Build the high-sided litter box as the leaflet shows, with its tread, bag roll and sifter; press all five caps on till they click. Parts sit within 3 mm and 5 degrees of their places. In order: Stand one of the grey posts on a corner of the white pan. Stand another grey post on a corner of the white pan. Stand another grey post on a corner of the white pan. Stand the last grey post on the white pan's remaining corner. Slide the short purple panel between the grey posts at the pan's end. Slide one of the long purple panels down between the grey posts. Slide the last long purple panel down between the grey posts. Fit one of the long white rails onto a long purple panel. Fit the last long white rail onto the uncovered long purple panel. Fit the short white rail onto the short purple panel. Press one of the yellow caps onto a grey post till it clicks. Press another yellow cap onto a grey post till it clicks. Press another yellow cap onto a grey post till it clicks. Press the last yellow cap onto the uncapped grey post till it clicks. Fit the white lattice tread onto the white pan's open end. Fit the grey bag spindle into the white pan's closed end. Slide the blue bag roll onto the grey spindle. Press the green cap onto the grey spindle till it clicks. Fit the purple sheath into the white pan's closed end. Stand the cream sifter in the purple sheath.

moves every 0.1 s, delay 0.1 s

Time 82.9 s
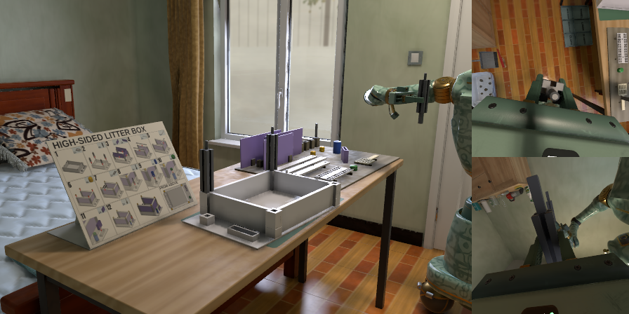C513 R687539678559501419581500559029e675547792 L729530615462588473442500581030e812490593

B528522475
B528522475
B529522474
B529522474
B528522475
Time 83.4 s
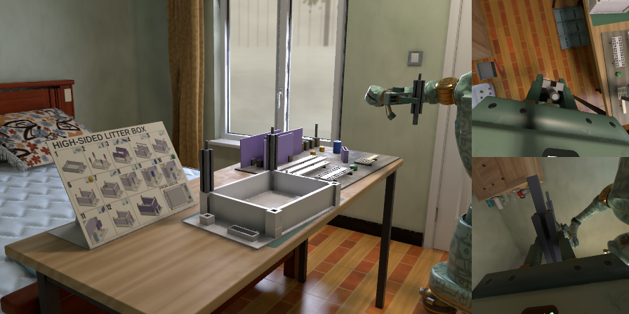C513 R678539670551501414586500551029e677547785 L714530603459588477450500587030e794490573

B528522475
B529522474
B529522474
B529522475
B528522475
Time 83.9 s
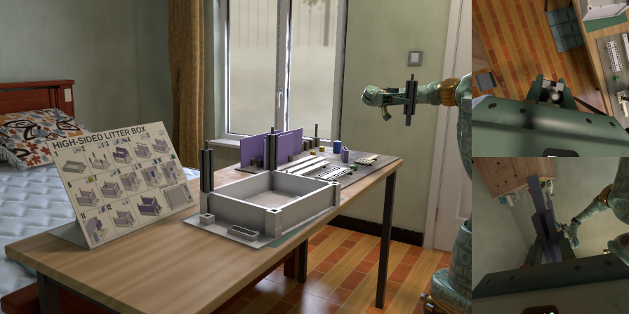C513 R668539663542501409591500542029e678547777 L697530593457588481459500591030e774490555

B528522475
B528522475
B528522475
B527521476
B526520477
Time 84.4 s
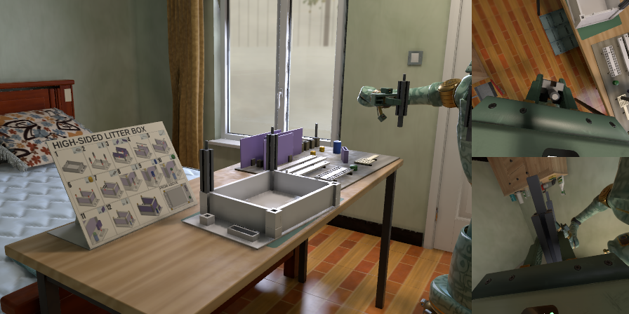C513 R658539656533501406594500533029e679547770 L680530584455588485468500595030e753490539

B526520476
B525520477
B525520478
B524519479
B524518479
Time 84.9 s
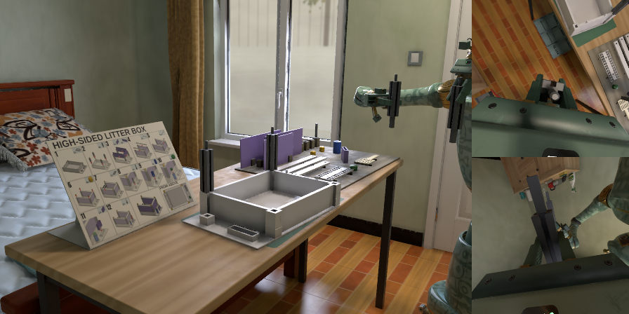C513 R648539652525501403597500525029e679547763 L663530578454588489476500597030e732490526

B523517480
B522517480
B521517481
B520516482
B519515483
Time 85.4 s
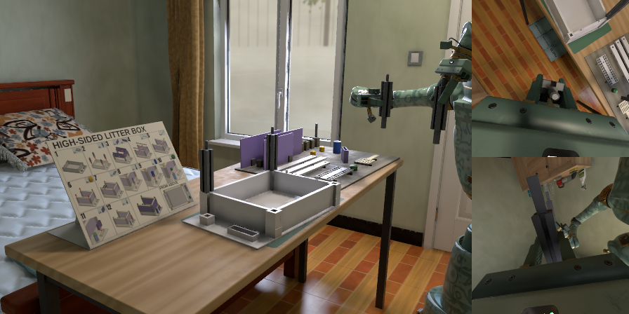C513 R640539649518501402598500518029e678547757 L650530574454588492483500599030e713490517

B518514484
B517514484
B516513485
B515512487
B515511487
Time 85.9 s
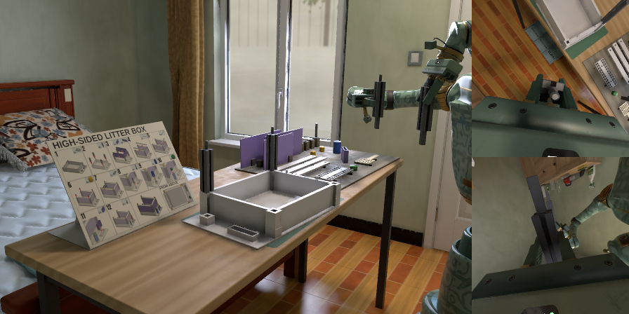C513 R632539646511501401599500511029e678547752 L637530571453588495490500599030e697490510

B513510488
B512509489
B511508491
B509508492
B508507492
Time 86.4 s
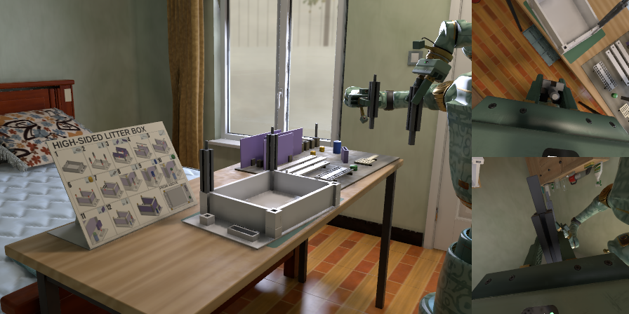C513 R626539645507501400600500507029e677547749 L628530570453588497494500600030e686490506

B507506493
B506505495
B505503496
B503502497
L501499501 B502502498
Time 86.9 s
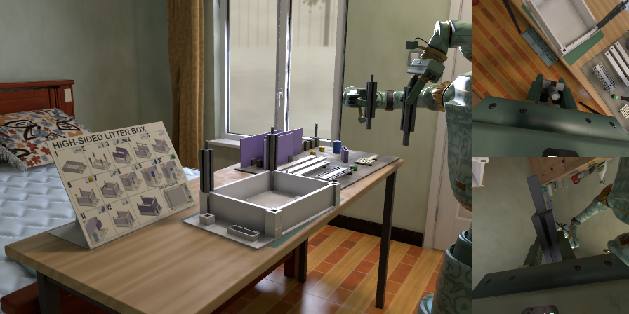C513 R624539645505501400600500505029e676547747 L624530569453588498496500600030e680490505

hold
B501503498
B503508494
B505515490
B507521486
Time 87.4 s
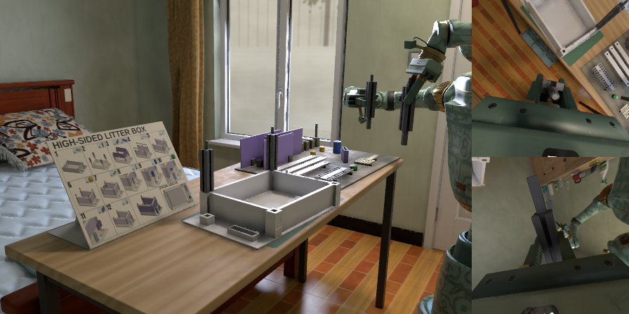C513 R623539645504501400600500504029e677547745 L623530569453588499497500600030e677489503

B510526482
B512531478
B514537474
B516542471
B519547467
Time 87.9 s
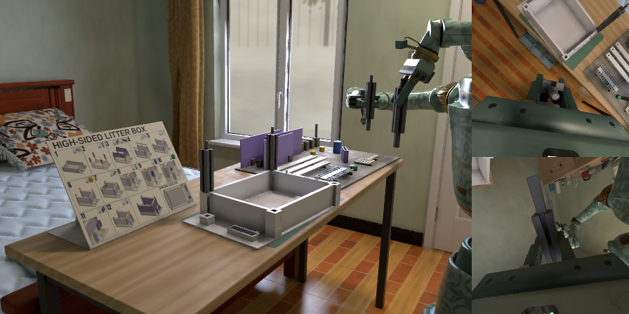C513 R620539636495501400600500495029e682547734 L613530561453588503506500600030e664489492

B520550464
B522555461
B523558459
B524560458
B526564455
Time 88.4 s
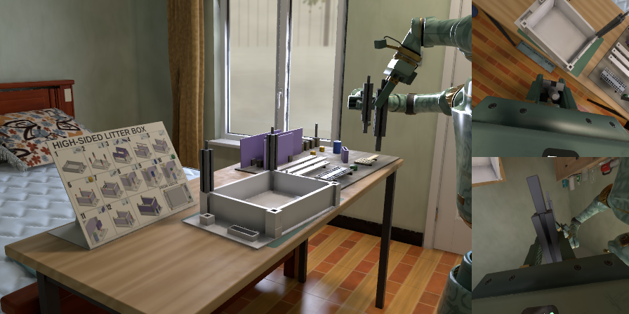C513 R613539623480501402598500480029e688547712 L595530549454588510520500598030e636489475

B526564455
B527565454
B527567453
B527567453
B527566454
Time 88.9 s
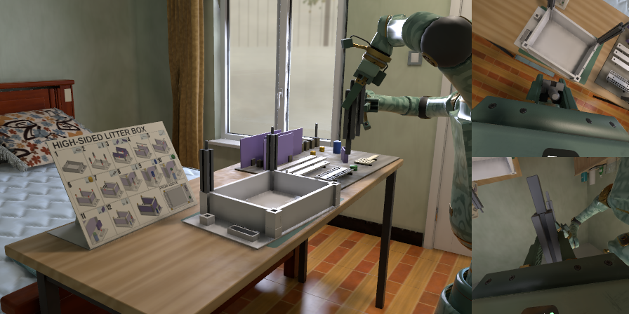C513 R601539608463501407593500463029e691547683 L571530539456588518537500593030e598489459

B527565454
B526563455
B525561457
B524559458
B522555461
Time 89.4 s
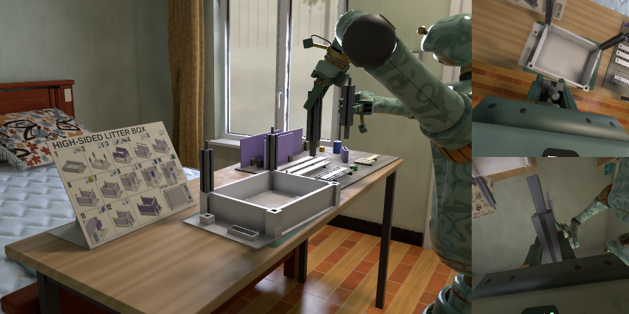C513 R589539598449501414586500449029e689547654 L549530534460588524551500586030e559489450

B521553463
B519549466
B517544469
B515539472
B513534476
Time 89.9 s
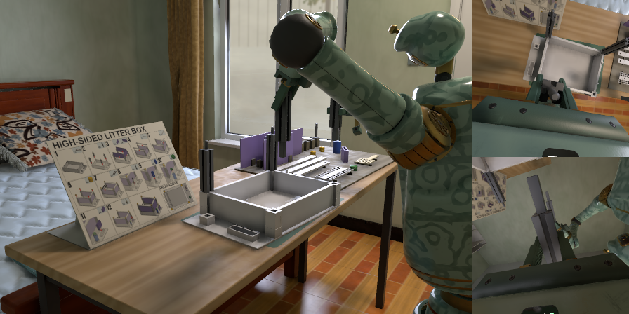C513 R577539590438501422578500438029e684547632 L528530533464588530563500578030e527489448

B511528480
B509523484
B506517489
B504511493
B502505496
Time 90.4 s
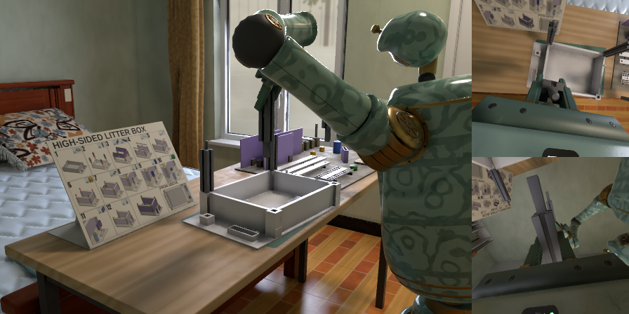C513 R571539587433501426574500433029e680547621 L518530533466588532568500573030e511489449

hold
hold
hold
hold
hold
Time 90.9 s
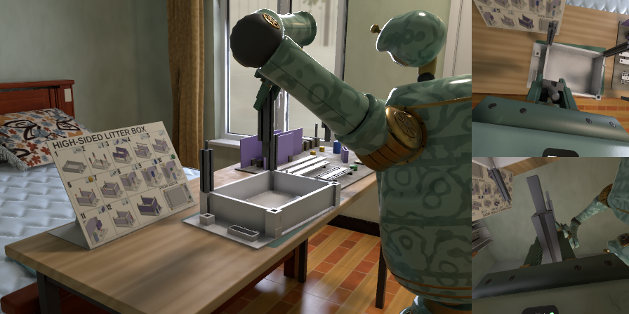C513 R571539587432501427573500432029e680547620 L517530533466588532568500573030e509489449

hold
R503506498 L503507496
R506514496500499500500 L505516493
R508521495 L507523492500499500500
R508526496501499500500 L509528491
R509529497501498500500 L510530489
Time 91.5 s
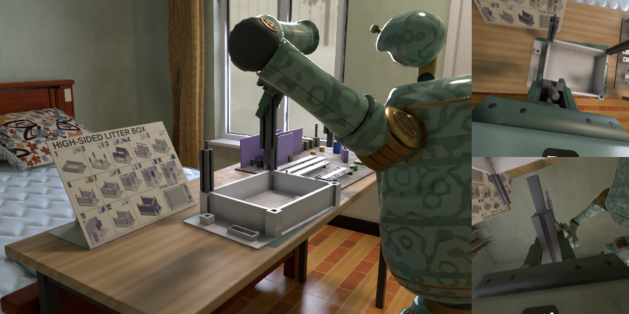C513 R573545585433501426574500433029e682548619 L519536531465588532568500573030e508491448

R510530497 L510530488500499500500
R509530496500499500500 L508531490
R507530496500499500500 L506532493
R503528497 L504529495
R501524498 L501525496
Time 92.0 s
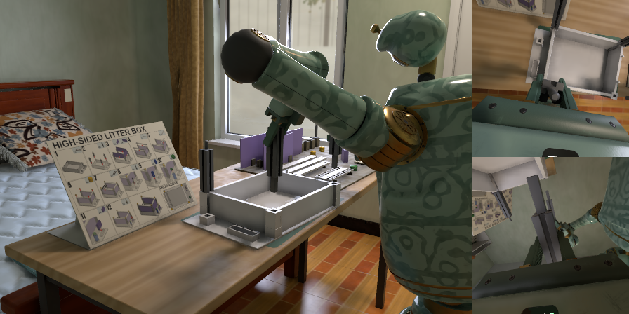C513 R577561584434501425575500434029e685552617 L523554526465588532567500574030e505497448

R500520498 L501520497
R500515499 L501514498
R500508500 L501507499
L501502500
hold
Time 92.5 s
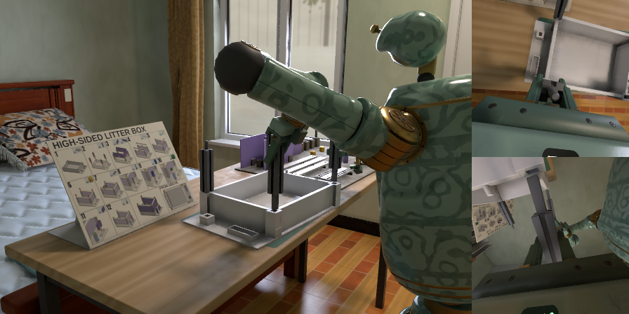C513 R577571583434501424576500434029e684556617 L524564525465588532567500574030e502501449

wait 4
L499499500
hold
hold
hold
R500500500 L500500500
R498500502 L498500502 B497500500
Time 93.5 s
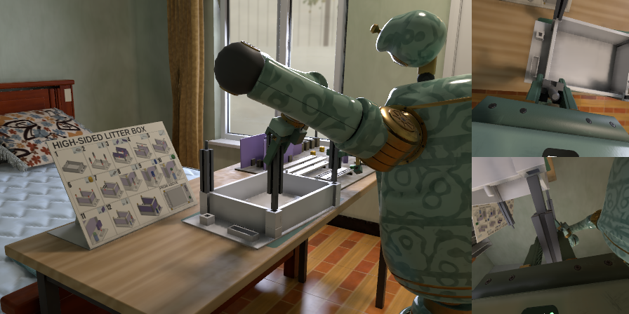C513 R577571583434501424576500434029e684556617 L523564525465588532567500574030e502501450

R495499504 L496499504 B494500500
R494498505 L495498504 B492500500
R493499506 L493499506 B490500500
R491500508e490501504 L491500508 B488500500
R490500509 L490499509500500501500 B486500500
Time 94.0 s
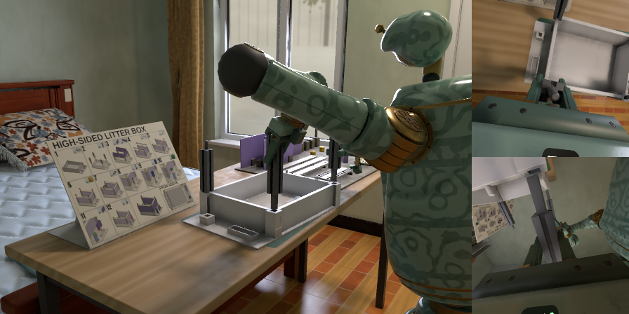C513 R577571584435501424576500435029e684557615 L523564525465588532567500574030e504502448

R490499509 L490499509 B486500500
R490499509 L490499509 B486500500
R490499508 L490499508 B486500500
R491500507 L491499508 B488500500
R493500506 L494499506 B490500500
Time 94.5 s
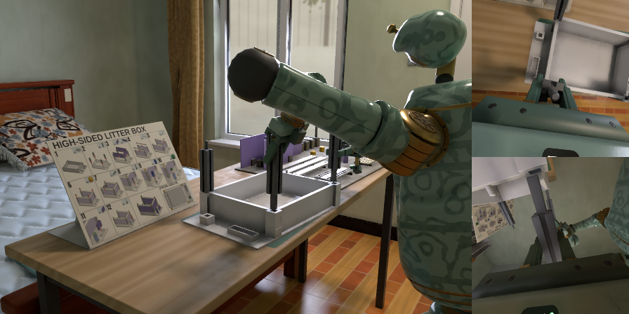C513 R577571584435501424576500435029e684559612 L523564526465588531567501574030e509504445

R494500505 L495500505 B492500500
R497499503 L496500503 B495500500
hold
L500499500
hold
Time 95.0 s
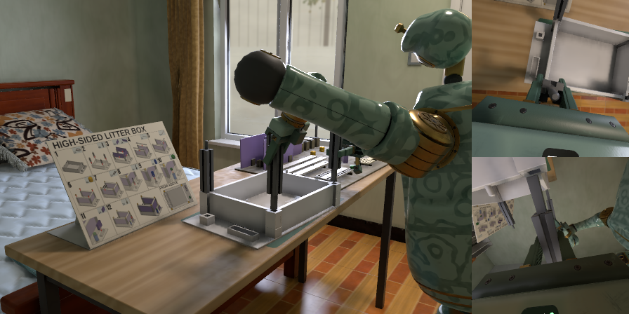C513 R577571584434501424576500434029e683560610 L523564526464588532567501574030e511505444

hold
hold
hold
L501500499499499499500
hold
L500500499500500500500
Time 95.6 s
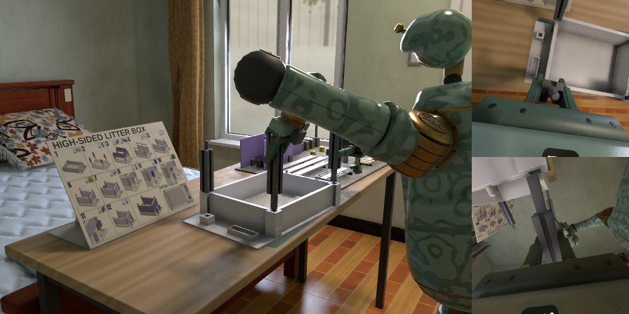C513 R577571584434501424576500434029e683560610 L523564525465588531567501574030e511505444

L500502499
L500505499
L500505500
L500505500
L500505499
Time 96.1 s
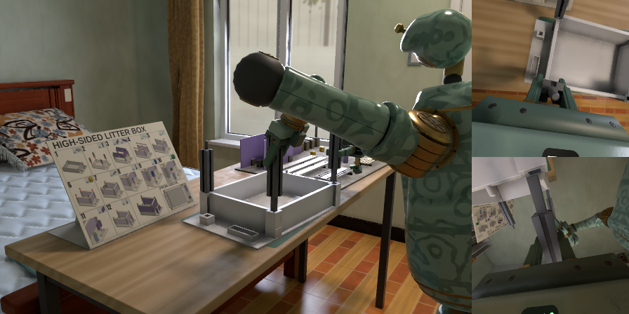C513 R577571584434501424576500434029e683560610 L523566525465588531567501574030e511506444

L501505499
L501505500
L501505500
L501505500
L501505499
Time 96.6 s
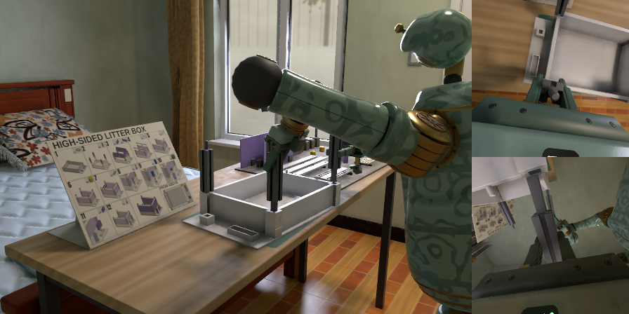C513 R577571584434501424576500434029e683560610 L523569525465588531567501574030e510507445

L501505499
L500505500
L500505500
L501505500
L501505499
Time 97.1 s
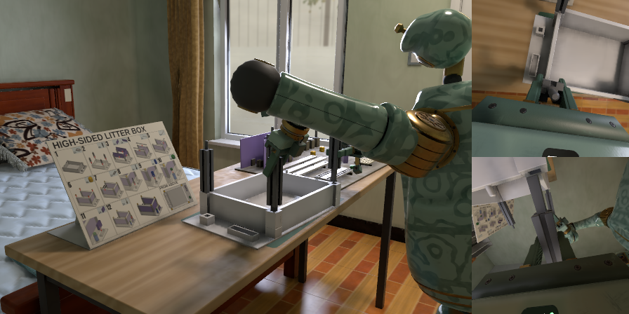C513 R577571584434501424576500434029e683560610 L523572525465588531567501574030e509509446

L501505499
L500505500
L500505500
L500505499
L501504499
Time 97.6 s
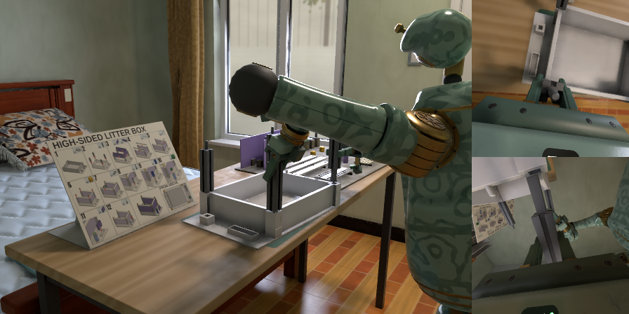C513 R577571584434501424576500434029e683560610 L523575525465588531567501574030e509511447

hold
L500500500
hold
hold
hold
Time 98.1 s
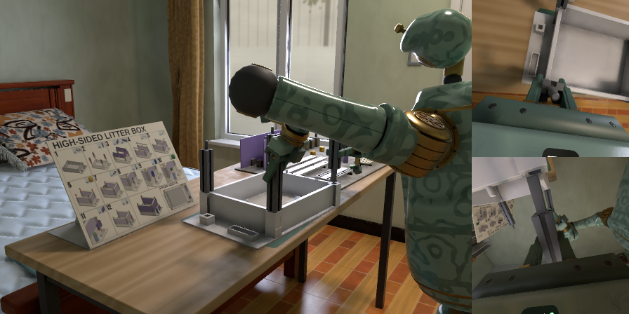C513 R577571584434501424576500434029e683560610 L523575525465588531567501574030e509511447

hold
hold
L501500499500500500526
hold
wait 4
L502487498
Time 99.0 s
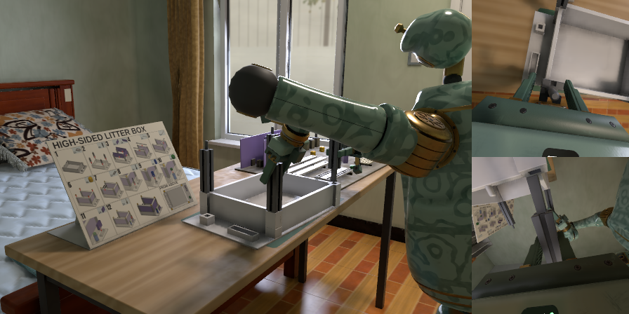C513 R577571584434501424576500434029e683560610 L523576525465588531567501574056e509511447

L504474497
L505462497
L505457497500501500500
L504460498499503500500
L504466501499505499503
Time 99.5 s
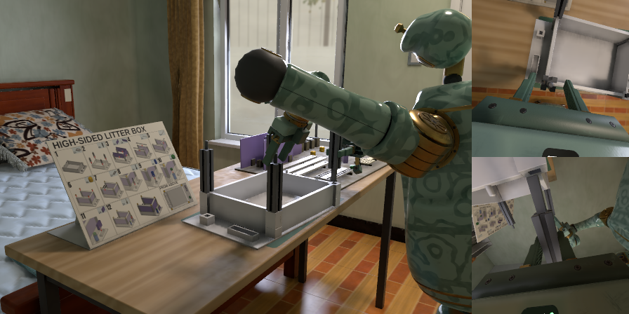C513 R577571584434501424576500434029e683560610 L525563524465588531567501574056e512503443

L503477505498510499500
L501487508497514500493
L500492510497516500500
L500493510497517499496
L500495509497517499500
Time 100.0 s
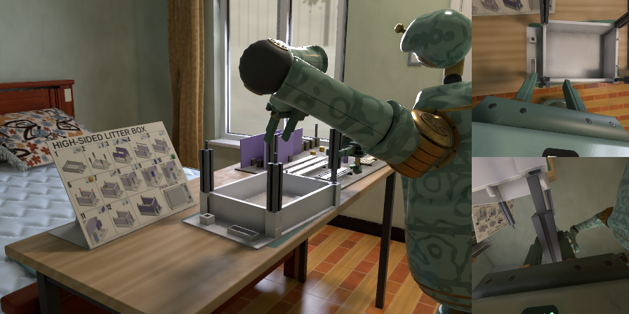C513 R577571584434501424576500434029e683560610 L526549527472590534581503558052e513501442

L501496509497517499500
L501496510497517499500
L501495510497517499497
L500495509497518500500
L500495509497518500500
